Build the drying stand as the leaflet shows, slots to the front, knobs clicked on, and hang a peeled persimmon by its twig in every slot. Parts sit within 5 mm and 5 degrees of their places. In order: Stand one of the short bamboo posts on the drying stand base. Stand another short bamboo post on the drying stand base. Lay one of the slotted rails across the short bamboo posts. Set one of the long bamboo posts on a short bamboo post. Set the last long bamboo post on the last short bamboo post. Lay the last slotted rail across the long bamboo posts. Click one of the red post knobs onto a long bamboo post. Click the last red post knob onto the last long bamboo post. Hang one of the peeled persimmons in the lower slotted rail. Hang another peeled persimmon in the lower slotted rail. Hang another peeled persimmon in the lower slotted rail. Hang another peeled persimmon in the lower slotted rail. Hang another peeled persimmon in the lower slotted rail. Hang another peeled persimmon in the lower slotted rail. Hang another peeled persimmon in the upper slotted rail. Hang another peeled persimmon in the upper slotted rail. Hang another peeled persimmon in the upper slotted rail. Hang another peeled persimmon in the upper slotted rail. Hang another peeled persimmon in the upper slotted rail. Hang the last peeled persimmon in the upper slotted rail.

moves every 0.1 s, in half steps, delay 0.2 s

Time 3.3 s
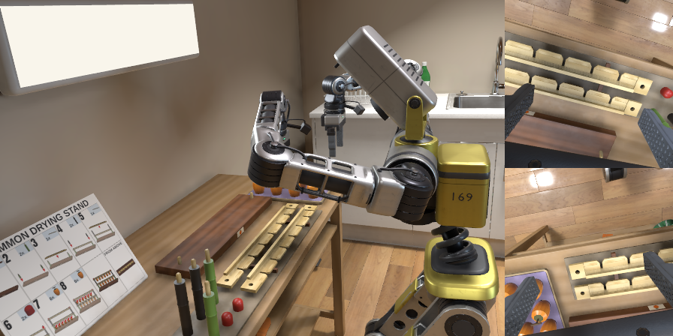C518 R559610607500600500464500407110e626556635 L508608546500600500464500407110e502574477

hold
R500496500 L500496500
R500486500e500486500 L500486500e500486500
R500472500e500470500 L500472500e500470500
R500458500e500460500 L500458500e500460500
R500450500e501456497 L500450500e501454502
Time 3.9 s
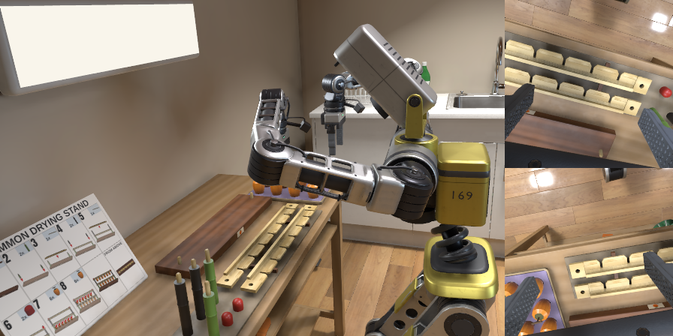C518 R559608607500600500464500407110e626555635 L508606546500600500464500407110e502573477

R500450500e501456497 L500450500e501454502
R500456500e500458500 L500456500e500458500
R500460500e500460500 L500460500e500460500
R500462500e500460500 L500462500e500460500
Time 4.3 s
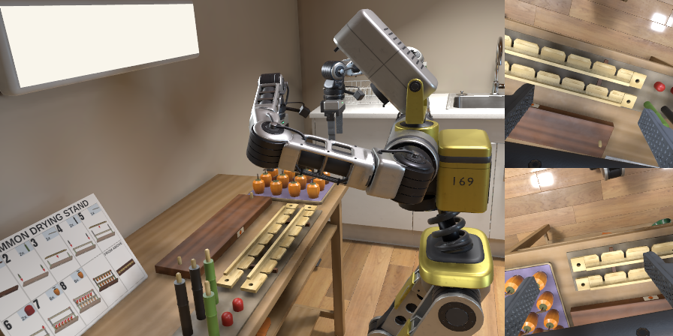C518 R559596607500600500464500407110e626543635 L508594546500600500464500407110e502561477

R500462500e500460500 L500460500e500460500
R500462500e500460500 L500460500e500460500
R500460500e500460500 L500460500e500462500
R500460500e500460500 L500462500e500462500
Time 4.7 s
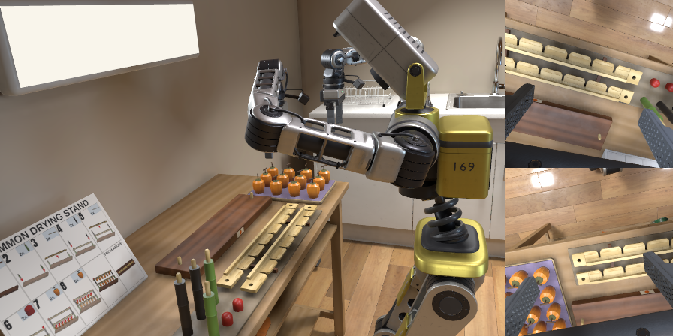C518 R559589607500600500464500407110e626537635 L508587546500600500464500407110e502554477

R500460500e500460500 L500462500e500460500
R500464500e499462503 L500464500e499462498
R500474500e498464504 L500472500e498464497
R500486500e499478503 L500486500
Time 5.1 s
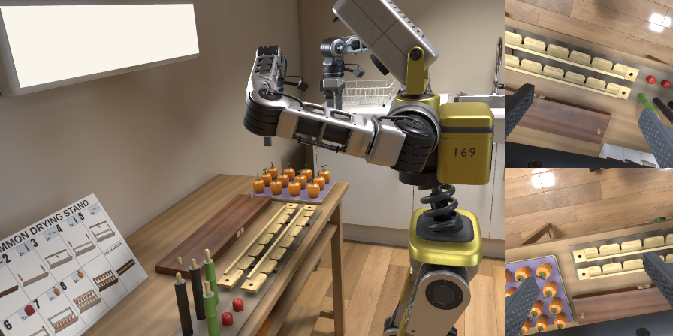C518 R559579607500600500464500407110e626526635 L508577546500600500464500407110e502544477

R500496500
hold
hold
hold
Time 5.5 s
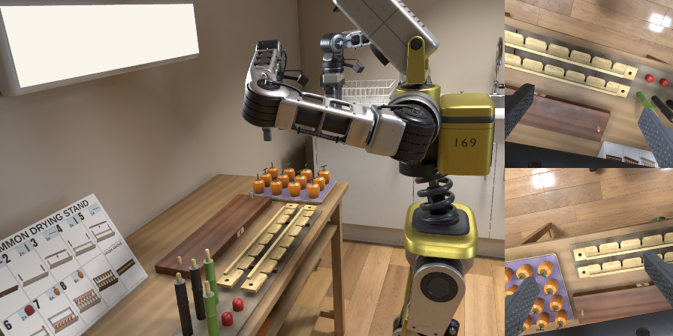C518 R559578607500600500464500407110e626523635 L508576546500600500464500407110e502541477

L504504469e502488466
L507510436e506476427
L508514412e510478405
L508516402
L509516399
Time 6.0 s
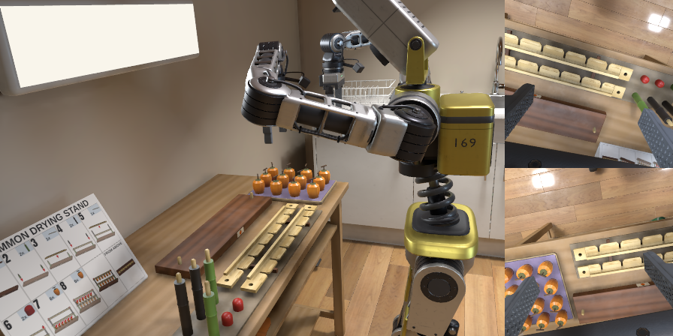C518 R559577608500600500464500407110e626523635 L508577539500600500464500407110e502539469

L509516399
L509516399
L509516399
L509516399
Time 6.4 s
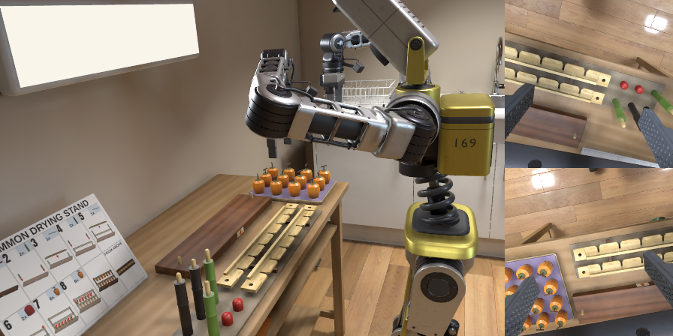C518 R559577607500600500464500407110e626523635 L510581515500600501464500407110e507543442

L511518398e555528405
L511518398
L509516399
L507516400
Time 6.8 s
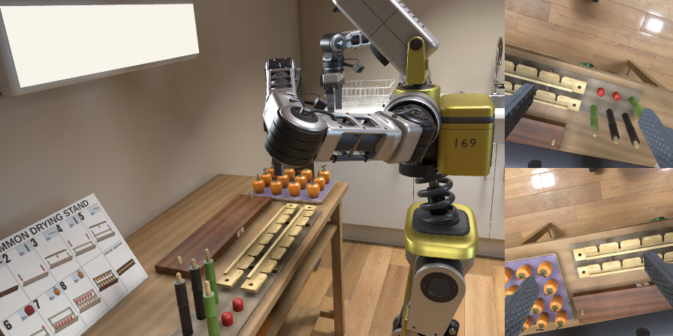C518 R559577607500600500464500407110e626523635 L512584496500600501464500407110e515548426

L507516400
L509516399
L509516399
L510516401
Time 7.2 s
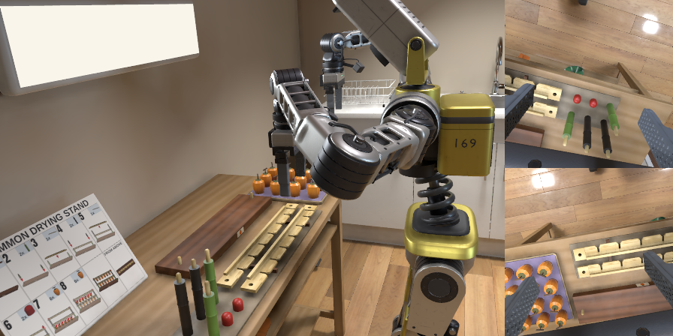C518 R559577607500600500464500407110e626524635 L514588474500600501464501407110e532557408

L509516404
L507514419
L503510438
L500506467e534498494
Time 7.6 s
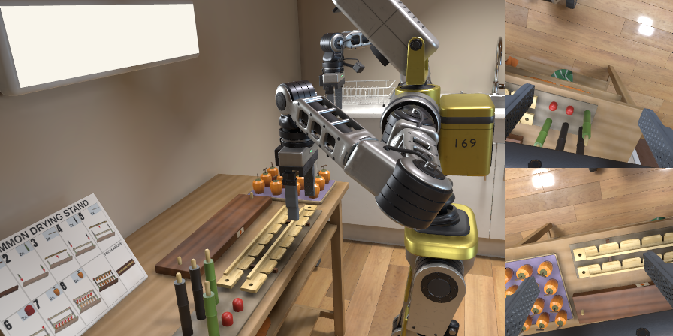C518 R559577607500600500464500407110e626523635 L516592452500600501464501407110e554565398

L500502488e513492499
Le502500499
hold
hold
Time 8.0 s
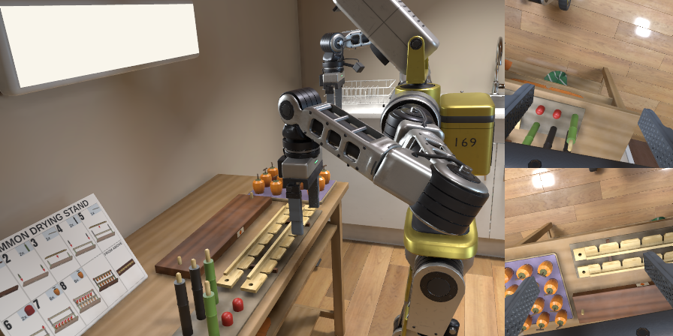C518 R559577607500600500464500407110e626523635 L517593444500600500464500407110e563567396

hold
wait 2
R498500504498504501500
R498500511498512504500
R495502518495522508500
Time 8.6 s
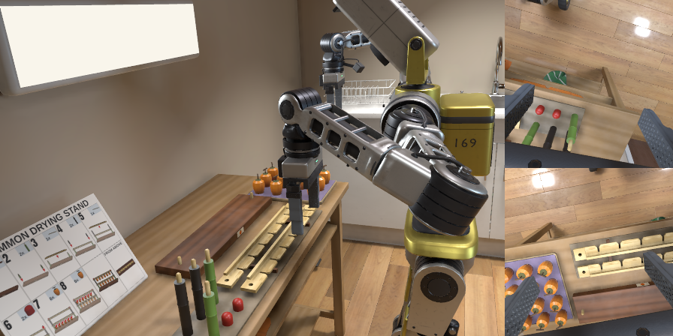C518 R559577607500600500463500407110e626524636 L517593444500600500464500407110e563567396

R494502523494530509500
R492504531492538510500e524526508
R491506537488544510500e528532510
R488510541484552513500e528544513
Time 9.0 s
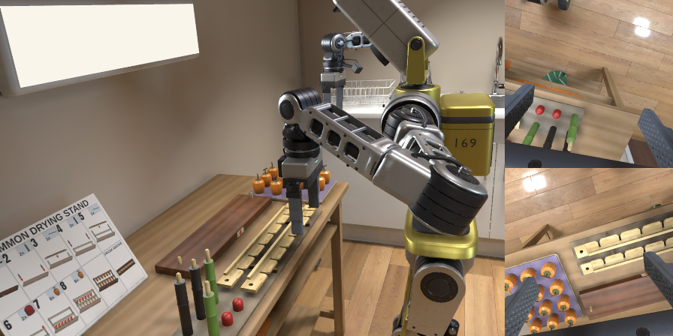C518 R558578612494600496447494415110e630528637 L517593444500600500464500407110e563567396

R486516545482558512500e527554516
R484522546479562511500e522562516
R480528544473566510500e520568516
R477536541469568508500e515576516
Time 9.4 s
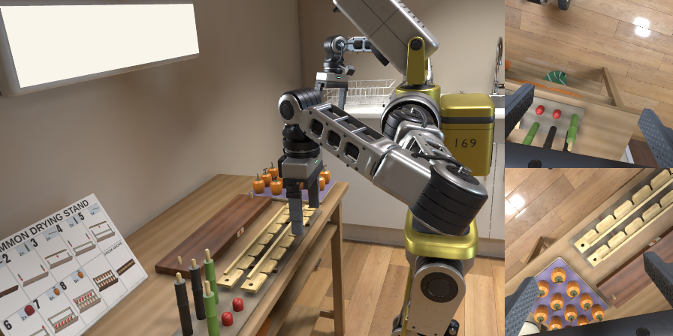C518 R555580621482598488419479445110e636540641 L517593444500600500464500407110e563567396

R471544536466568506500e505582516
R462552527462568503500e494584516
R452558514461566499500
R441562500459562495500e460590512
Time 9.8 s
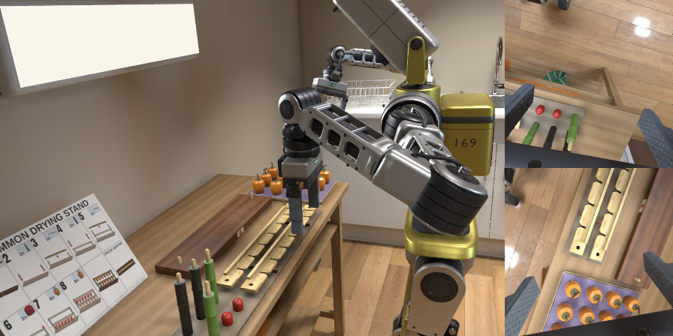C518 R549589629468592477406467498110e637557644 L517593444500600500464500407110e563567396

R432566487457560489500e450584508 L500500500
R423564469458554487500e438578504
R414560451461550484500e422566500
R410556434465544479500e414556496
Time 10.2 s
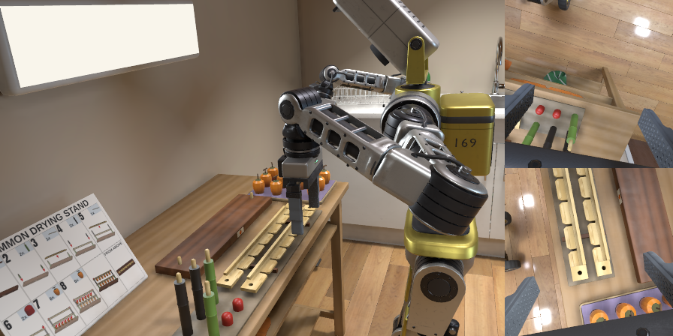C518 R536603628460585466415480549110e626576646 L517593444500600500464500407110e563567396

R407548422470540479500e404546491
R408542412476536477500e398534485
R411534403480534477500e394518480
R418526398489530479500e394504476
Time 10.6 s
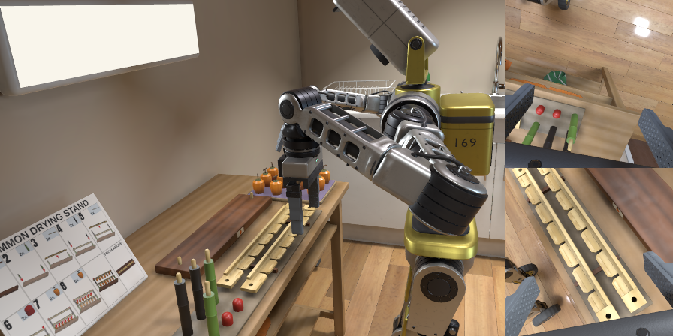C518 R519613616460582458432504573110e610585645 L517593444500600500464500407110e563567396

R423522399495528482500e395494470
R430516402501526483500e400482467
R439510409506526487500e405470464
R447508418508524490500e415466460
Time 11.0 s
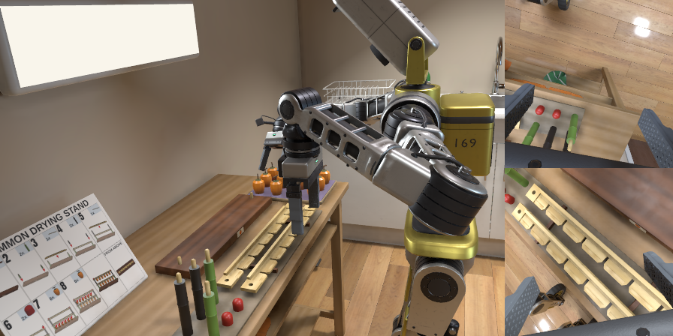C518 R498620591465585460455522587110e581586637 L517593444500600500464500407110e563567396

R453506428511522495500e424460459
R459504436513522499500e434454460
R464500447514520500500e439454456
R467498460514518503500e451458460
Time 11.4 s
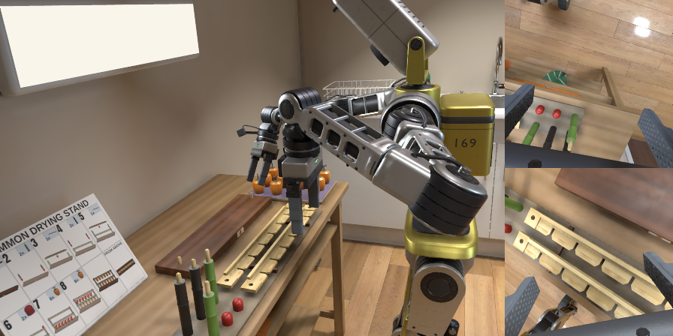C518 R488622576465589471470519594110e568580631 L517593444500600500464500407110e563567396

R469496467513516506500e460460464
R475496476512514507500e467464467
R480494480512512507500e474468471
R484496486509510506500e479474475
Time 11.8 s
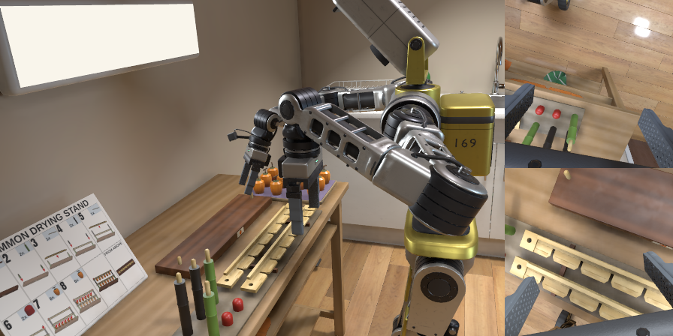C518 R480622566460591486484508598110e556570622 L517593444500600500464500407110e563567396

R487496491506508506500e486482483
R492496495505504504500e491486489
R496498498e495494492
hold
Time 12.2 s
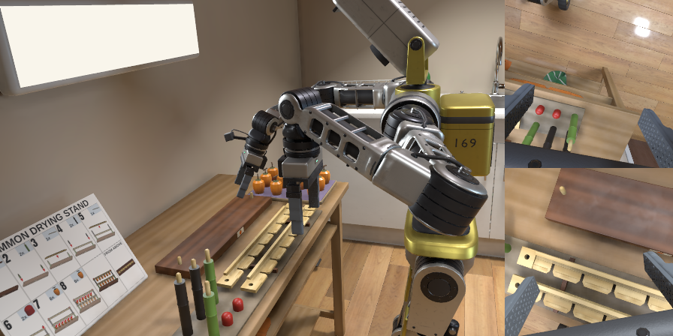C518 R477621563455589495491501600110e552564617 L517593444500600500464500407110e563567396

R500500500
hold
hold
B501500504
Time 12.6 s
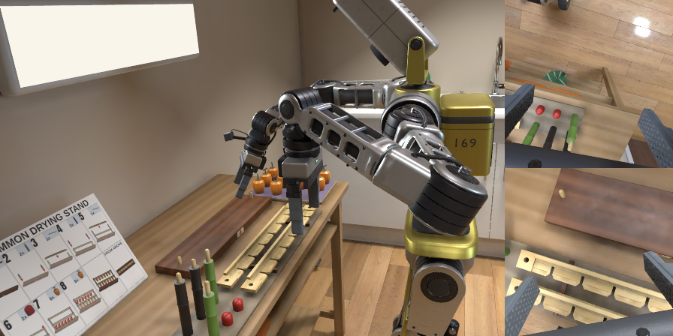C518 R476620563455589496492500600110e551564616 L517593444500600500464500407110e563567396

B503500514
B506500529
B509500543
R498500497 L501500497 B512501555
B513501564
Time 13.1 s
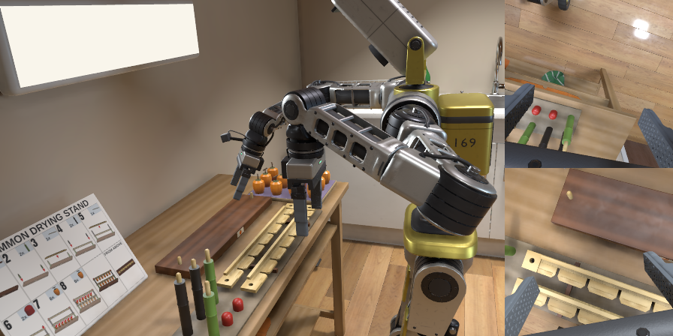C518 R472620556455589493486500599110e542564612 L520593440500600500469500405110e570567394

R501500497 B514501570
R502500499 B515501572
B515501570
B513501564
